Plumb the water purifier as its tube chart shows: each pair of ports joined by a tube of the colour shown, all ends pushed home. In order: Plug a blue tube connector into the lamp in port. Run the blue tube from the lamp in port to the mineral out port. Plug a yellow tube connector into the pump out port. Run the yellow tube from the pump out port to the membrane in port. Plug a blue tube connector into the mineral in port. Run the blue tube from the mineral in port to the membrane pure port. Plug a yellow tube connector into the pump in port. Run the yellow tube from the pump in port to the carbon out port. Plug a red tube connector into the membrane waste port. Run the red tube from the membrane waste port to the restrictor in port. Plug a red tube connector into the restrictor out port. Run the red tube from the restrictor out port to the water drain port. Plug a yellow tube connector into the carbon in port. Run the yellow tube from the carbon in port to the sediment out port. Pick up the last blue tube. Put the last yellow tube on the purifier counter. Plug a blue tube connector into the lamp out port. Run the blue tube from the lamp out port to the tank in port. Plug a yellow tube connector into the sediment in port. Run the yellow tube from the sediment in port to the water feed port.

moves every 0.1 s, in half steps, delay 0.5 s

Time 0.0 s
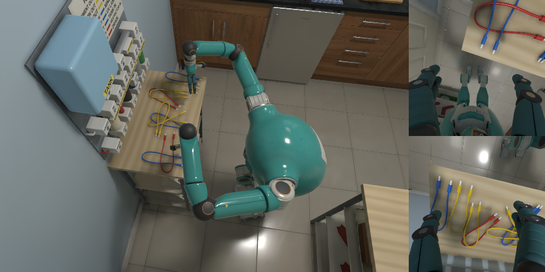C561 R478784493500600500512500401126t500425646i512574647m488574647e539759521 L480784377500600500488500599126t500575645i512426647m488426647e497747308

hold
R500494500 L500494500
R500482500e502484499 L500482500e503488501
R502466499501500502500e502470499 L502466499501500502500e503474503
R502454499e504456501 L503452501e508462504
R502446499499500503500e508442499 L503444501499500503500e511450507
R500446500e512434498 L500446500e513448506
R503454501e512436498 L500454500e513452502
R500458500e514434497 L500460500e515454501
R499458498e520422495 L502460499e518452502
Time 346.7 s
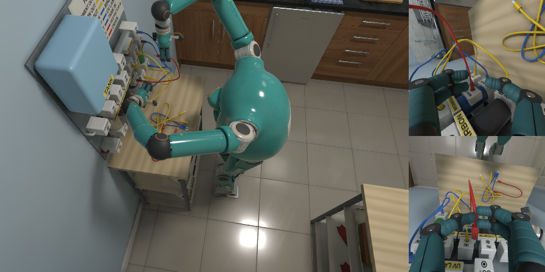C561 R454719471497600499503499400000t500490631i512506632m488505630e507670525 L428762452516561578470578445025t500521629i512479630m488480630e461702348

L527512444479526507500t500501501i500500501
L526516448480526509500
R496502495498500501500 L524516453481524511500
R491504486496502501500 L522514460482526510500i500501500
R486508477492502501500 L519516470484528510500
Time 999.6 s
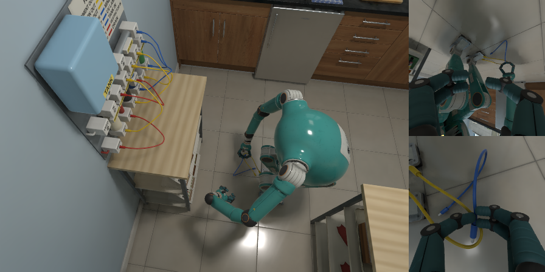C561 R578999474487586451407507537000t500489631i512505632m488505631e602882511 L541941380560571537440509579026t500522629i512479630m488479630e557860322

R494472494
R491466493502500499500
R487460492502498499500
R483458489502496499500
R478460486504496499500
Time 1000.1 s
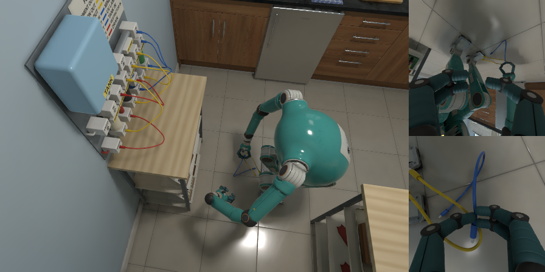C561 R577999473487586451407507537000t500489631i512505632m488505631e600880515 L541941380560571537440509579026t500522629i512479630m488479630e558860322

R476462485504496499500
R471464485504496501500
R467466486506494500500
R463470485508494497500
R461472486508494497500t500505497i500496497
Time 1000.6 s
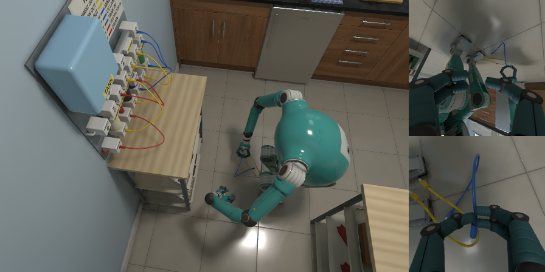C561 R574993471488587452407507536000t500489631i512505632m488505631e592871524 L541941380560571537440509579026t500522629i512479630m488479630e557860322

R462474484506494500500
R462474484506494500500
R461474486508494497500
R461472486508494499500
R463470485508494499500
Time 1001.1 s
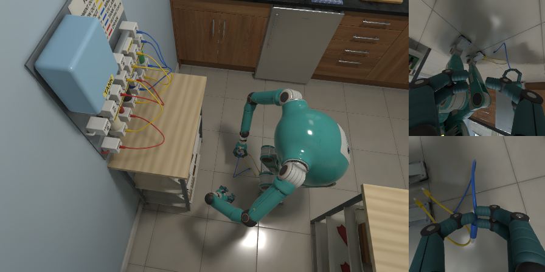C561 R565984467491590457405506532000t500489631i512505632m488505631e577862522 L541941380560571537440509579026t500522629i512479630m488479630e557860322

R464470489508494499500e445456458
R464466489506492500500
R468462492506490500500
R473458495508490499500
R478456497508488499500
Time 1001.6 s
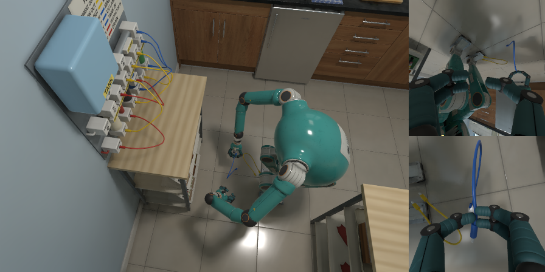C561 R555976463494593463404504527000t500490631i512505632m488505631e562853514 L541941380560571537440509579026t500522629i512479630m488479630e557860322

R482456498506488500500 L498496501499496496500
R484456497506488500500 L496492501495490493500
R484454497506486500500 L494488502492486490500
R483454500505486502500 L492484501491484486500
R485454499505486502500e484450484 L491482503490480482500
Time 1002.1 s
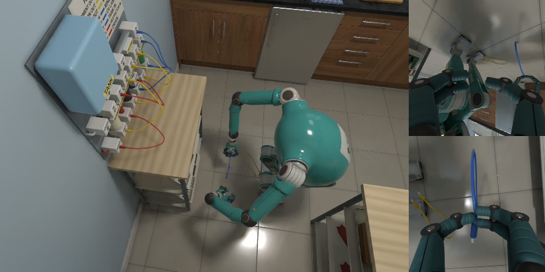C561 R546966462497595469402502519000t500490631i512505632m488505631e550839505 L541941380560571537440509579026t500522629i512479630m488479630e557860321

R484454497504486501500e487452488 L491480505490478482500
R486454496504486501500e488454491 L493480505490478482500
R489454498504488501500e492454494 L491480503489478481500
R487454498506488500500e492456496 L491478505489478481500
R487454498504488501500 L492478507490478482500
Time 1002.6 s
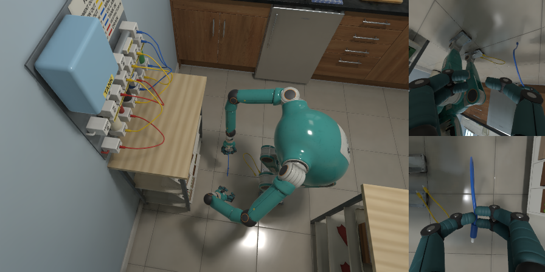C561 R541953462499597474400500506000t500490631i512505632m488505631e543824499 L540938380562568540432520571026t500522629i512479630m488479630e556859322

R491454499504486501500e496454495 L493480505489478481500
R490450497504486501500e499454498 L491478505489478481500
R491452499504488501500 L492480507490478482500
R494456500504488501500e501460502 L494482506490480482500
R497474499 L497488503494488489500
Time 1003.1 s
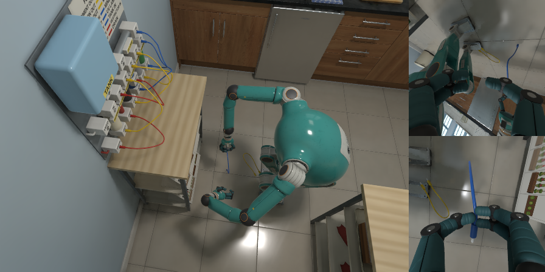C561 R538940461501598479400500494000t500490631i512505632m488505631e541811497 L537932382564561547424539552026t500522629i512479630m488479630e555858322

R498492501 L499496503497496497500
L500500500
R500500500
hold
hold
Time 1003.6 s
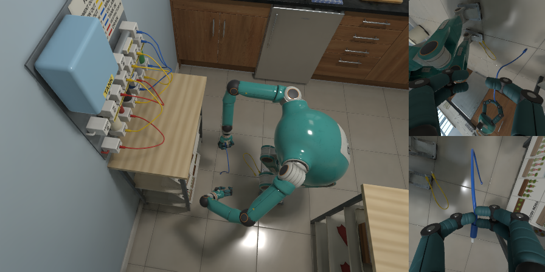C561 R535928461502599483402499483000t500490631i512505632m488505631e541801498 L535927384564556553424557532026t500522629i512479630m488479630e555857321

hold
hold
R497480499503494501500e503486509 L497492503495490493500
R494460500505490502500e507474521 L496482506490480484500
R491450499505488502500e510472528 L494478508489476481500
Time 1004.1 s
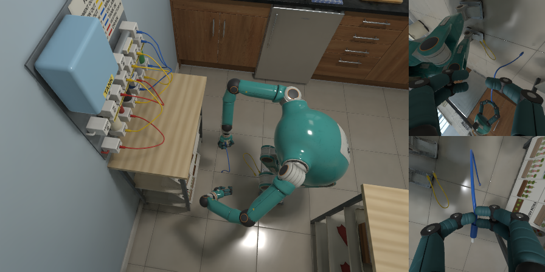C561 R535928461502599483402499483000t500490631i512505632m488505631e541801498 L535926384564556553424557531026t500522629i512479630m488479630e555857321

R491452499504488501500e511476530 L494480508489478481500
R493454498504488501500e511478530 L494480508490478482500
R493454498504488501500e511482530 L494480508490478482500
R493452498504486501500e513482530 L494480508489478481500
R493450498504486501500e514480529 L493478509489476481500
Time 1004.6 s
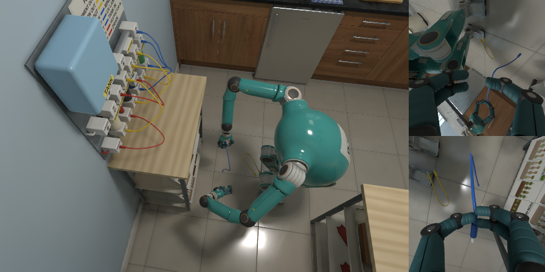C561 R534922461502599486402499478000t500490631i512505632m488505631e543796502 L535924385562554557426564521026t500522629i512479630m488479630e555855320

R493450498504488501500e514484527 L493478511490478482500
R495456498504488501500e511492526 L497480510489478481500
R495454498504488501500e512490523 L494478508489478481500
R495450498504486501500e512490523 L496478508490480478500
R495450498503486503500 L495478510490482478500
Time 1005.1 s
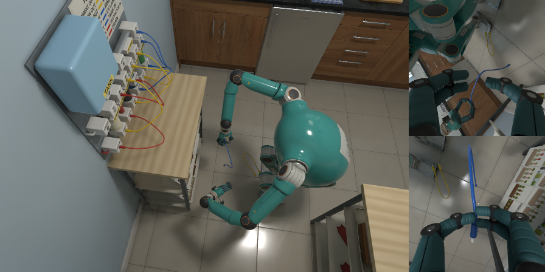C561 R532909461502600490406499466000t500490631i512505632m488505631e546790510 L533918388559550564437577498026t500522629i512479630m488479630e556853317

R496456499503486501500m500497498 L498482511489482476500
R492448496501486502500 L493474511492482477500
R497452499503486501500 L498480511493484475500
R495452498503484501500 L498480511493486473500
R494452496503484501500e510468499 L496480514493486473500
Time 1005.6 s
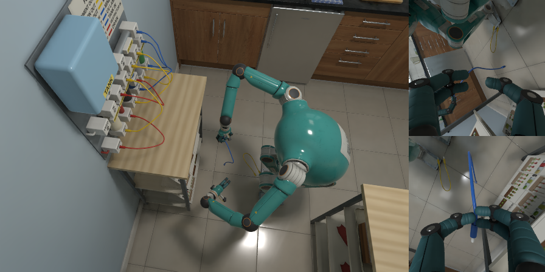C561 R531896460502600495411500454000t500490631i512505632m488505631e550787516 L532912390554546570455586478026t500522629i512479630m488479630e557852314

R497452497503486501500 L496480514493486473500
R497452497501486502500 L496480514493486473500
R495454498501484502500 L496480514493488473500
R495454498503484501500 L497480516493488473500
R495452498503486501500 L497480516494486472500
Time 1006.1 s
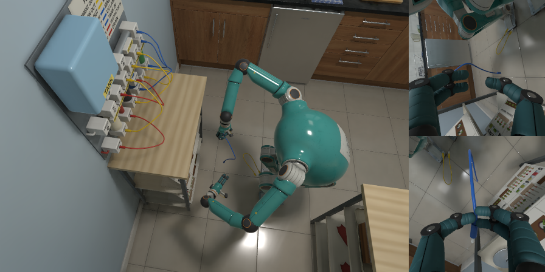C561 R529882460501600497418499442000t500490631i512505632m488505631e553779517 L531906394553540575481592465026t500522629i512479630m488479630e556850313

R495452498501486502500 L497478516495486474500
R494452496501484502500e510492511 L499478515493486475500
R497452497503484501500 L498478518493486473500
R497454497503486501500 L498480518493486473500
R497452497501486502500 L498482518493488473500
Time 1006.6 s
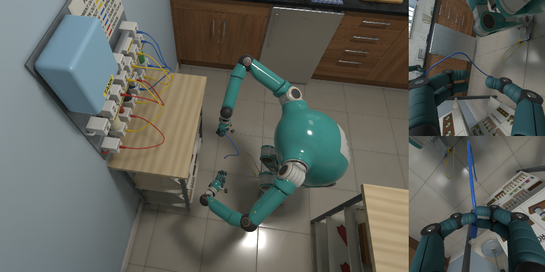C561 R528869459499600499428499431000t500490631i512505632m488505631e556773519 L530900398553532579510590457026t500522629i512479630m488479630e555849314

R497452497501486502500e509492507 L498482518493488473500
R497452497503486501500e505500509 L498480520494486472500
R497454497503484501500 L500480519494486472500
R497454497501484502500e505498507 L501480521493486473500
R497452497501486502500e503502508 L499478522493486473500
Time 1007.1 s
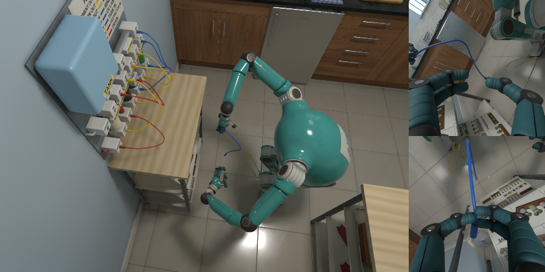C561 R527855458498600500438498421000t500490631i512505632m488505631e559769521 L529894403549525584538580454026t500522629i512479630m488479630e554848313

R497452499503486501500 L499478522493486473500
R497452499503484501500e503498501 L501480521493486473500
R499450496501484502500e501504502 L498480520493486475500
R497452497501486502500 L500482517494488477500
R497452497503486501500e501498497 L501484515495490480500
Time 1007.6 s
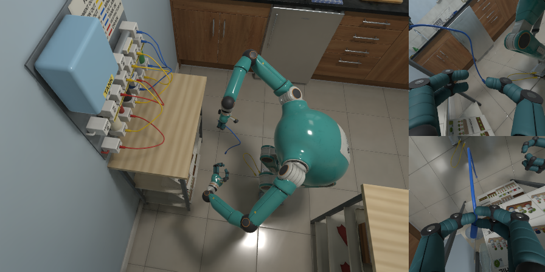C561 R526842457496600500451498413000t500490631i512505632m488505631e561769523 L529888409544519588563564455026t500522629i512479630m488479630e554846312

R499452496503486501500e497500497 L502488512497492486500
R501454497503486501500 L501492508499496490500
R499458498501486502500
R499466498501488502500
R499474498501492502500
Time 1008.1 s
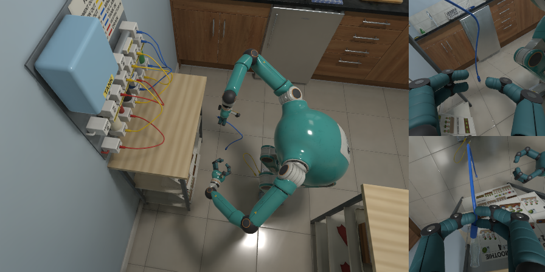C561 R525828457494600501464499407000t500490631i512505632m488505631e562768523 L529883414537515592581543460026t500522629i512479630m488479630e554844310

R499482498503496501500
hold
hold
hold
hold
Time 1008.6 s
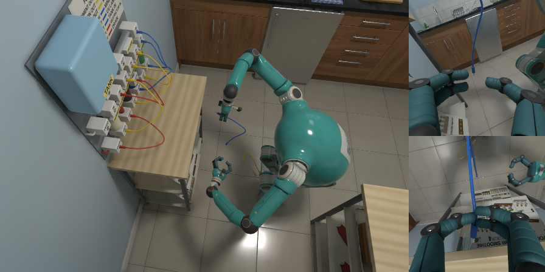C561 R525817456492600502475500403000t500490631i512505632m488505631e562766522 L529881416535514593585538462026t500522629i512479630m488479630e554844311

hold
hold
hold
hold
hold
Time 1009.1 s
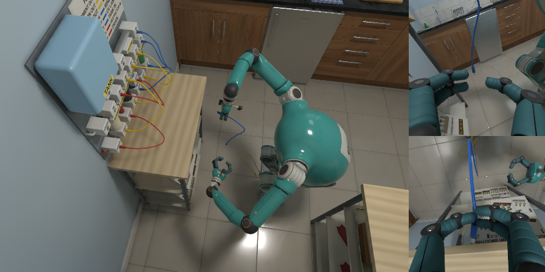C561 R525816456491600503476500403000t500490631i512505632m488505631e562766522 L529881416535514593584538462026t500522629i512479630m488479630e554844311

hold
hold
hold
hold
hold
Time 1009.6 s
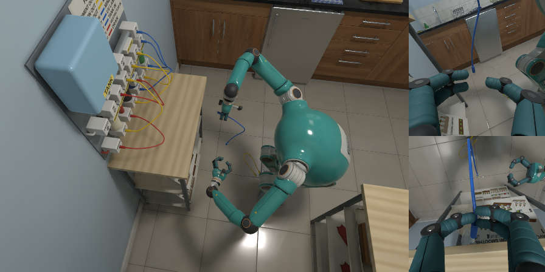C561 R525816456491600503476501403000t500490631i512505632m488505631e562766522 L529881416535514593584538462026t500522629i512479630m488479630e554844311

hold
hold
hold
hold
hold
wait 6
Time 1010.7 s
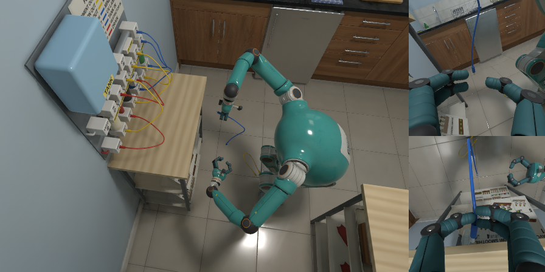C561 R525816456491600503476501403000t500490631i512505632m488505631e562766522 L529881416535514593584538462026t500522629i512479630m488479630e554844311

hold
hold
hold
hold
hold
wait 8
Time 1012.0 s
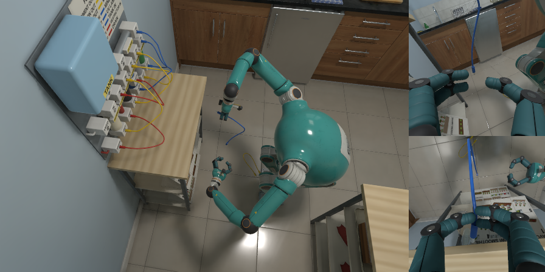C561 R525816456491600503476501403000t500490631i512505632m488505631e562766522 L529881416535514593584538462026t500522629i512479630m488479630e554844311

hold
hold
hold
hold
hold
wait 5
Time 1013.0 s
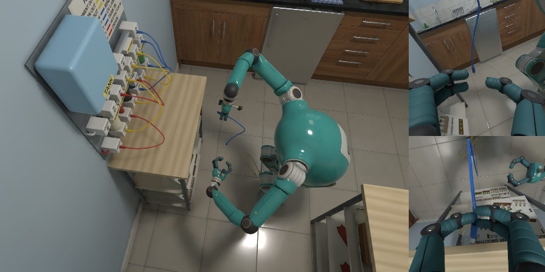C561 R525816456491600503476501403000t500490631i512505632m488505631e562766522 L529881416535514593584538462026t500522629i512479630m488479630e554844311

hold
hold
hold
hold
hold
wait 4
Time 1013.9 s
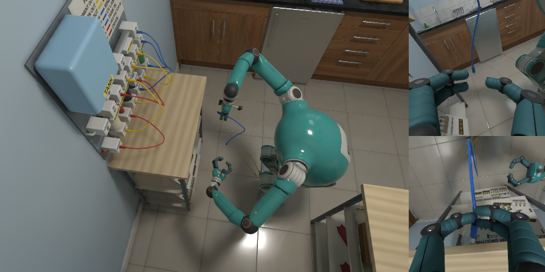C561 R525816456491600503476501403000t500490631i512505632m488505631e562766522 L529881416535514593584538462026t500522629i512479630m488479630e554844311

hold
hold
hold
hold
hold
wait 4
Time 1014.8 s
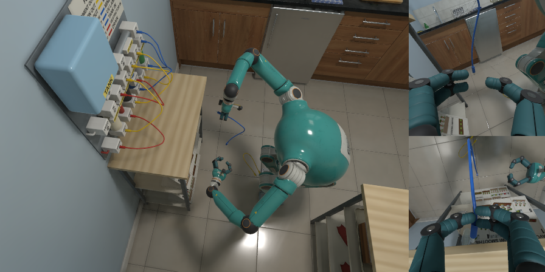C561 R525816456491600503476501403000t500490631i512505632m488505631e562766522 L529881416535514593584538462026t500522629i512479630m488479630e554844311

hold
hold
hold
hold
hold
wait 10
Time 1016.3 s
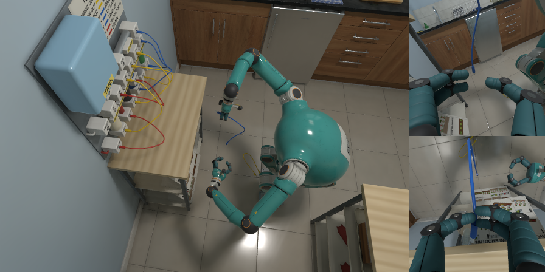C561 R525816456491600503476501403000t500490631i512505632m488505631e562766522 L529881416535514593584538462026t500522629i512479630m488479630e554844311

hold
hold
hold
hold
hold
hold
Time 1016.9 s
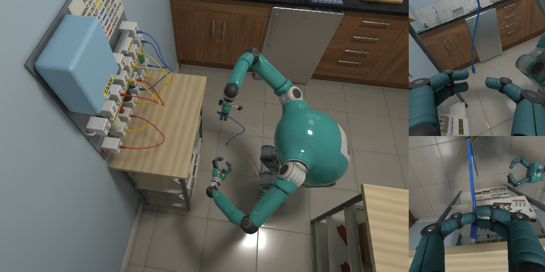C561 R525816456491600503476501403000t500490631i512505632m488505631e562766522 L529881416535514593584538462026t500522629i512479630m488479630e554844311

hold
hold
hold
hold
hold
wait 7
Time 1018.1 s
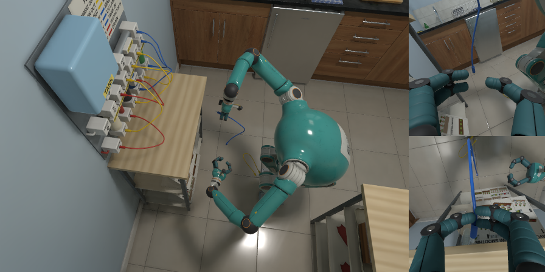C561 R525816456491600503476501403000t500490631i512505632m488505631e562766522 L529881416535514593584538462026t500522629i512479630m488479630e554844311

hold
hold
hold
hold
hold
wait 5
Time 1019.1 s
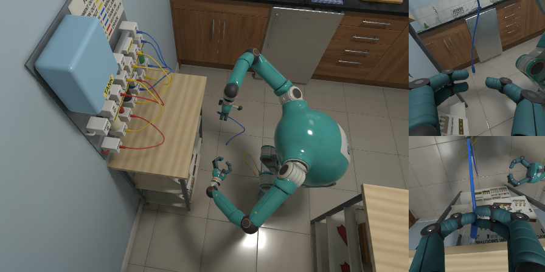C561 R525816456491600503476501403000t500490631i512505632m488505631e562766522 L529881416535514593584538462026t500522629i512479630m488479630e554844311

hold
hold
hold
hold
hold
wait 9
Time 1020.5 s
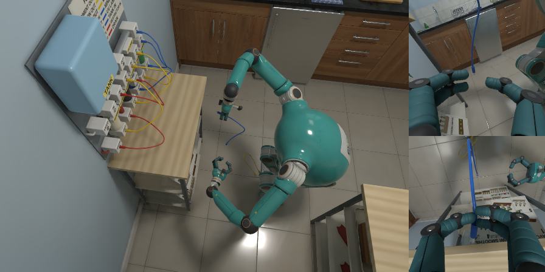C561 R525816456491600503476501403000t500490631i512505632m488505631e562766522 L529881416535514593584538462026t500522629i512479630m488479630e554844311

hold
hold
hold
hold
hold
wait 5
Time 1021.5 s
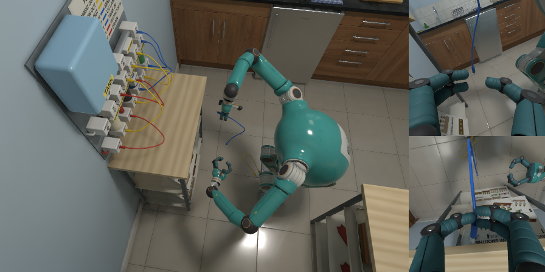C561 R525816456491600503476501403000t500490631i512505632m488505631e562766522 L529881416535514593584538462026t500522629i512479630m488479630e554844311

hold
hold
hold
hold
hold
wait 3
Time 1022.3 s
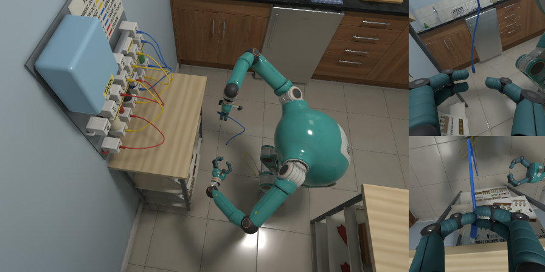C561 R525816456491600503476501403000t500490631i512505632m488505631e562766522 L529881416535514593584538462026t500522629i512479630m488479630e554844311

hold
hold
hold
hold
hold
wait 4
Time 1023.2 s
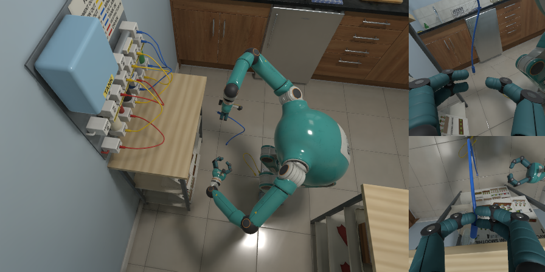C561 R525816456491600503476501403000t500490631i512505632m488505631e562766522 L529881416535514593584538462026t500522629i512479630m488479630e554844311

hold
hold
hold
hold
hold
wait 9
